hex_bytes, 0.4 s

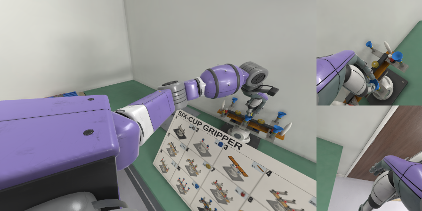R 461 42 -347, 0 100 0, 96 0 29, 96, tips 15 -12 123, 21 106 124, 4 106 125, -13 107 122. L 437 294 406, 2 100 1, -93 2 -36, 6, tips 15 -37 123, 24 -59 125, 6 -58 124, -10 -40 66. Base. Head 63 32. Camera 517, 0 52 85, 100 0 0

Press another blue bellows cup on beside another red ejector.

8008008008008008000008008008008008008008008008008008008007FD807888800800800F628097C87F07F982A7F28018137F48008007F3800800800800800
